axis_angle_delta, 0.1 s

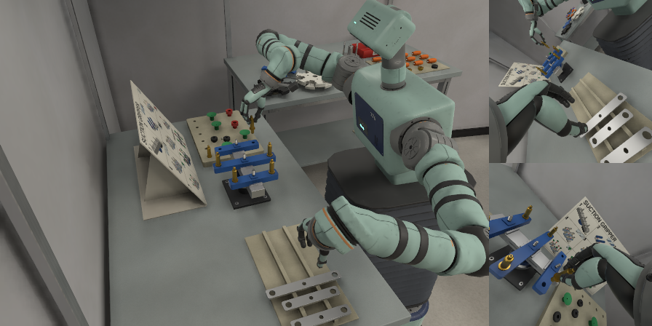R 462 -85 184, 5 0 -100, 99 12 5, 5, tips 14 33 104, 17 53 106, 3 48 106. L 439 422 143, 0 0 -100, -13 99 0, 44, tips 13 -11 105, 17 -67 106, 3 -68 105. Base. Camera 656 911 750, -13 -80 -58, -98 18 -3

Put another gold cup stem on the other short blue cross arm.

right position: 0.1 0.0 -1.7; rotation: 0.60 0.76 0.25 0.3; gripper: 0.0; thumb: 0.0 0.6 -0.2; index: 0.0 -0.5 -0.1; middle: 0.0 -0.1 -0.1
left position: 0.0 -0.1 0.0; rotation: 1.00 -0.01 -0.01 0.1; gripper: 4.4; thumb: 0.0 0.0 0.0; index: 0.0 0.0 0.0
base: 0.0 0.0 0.0
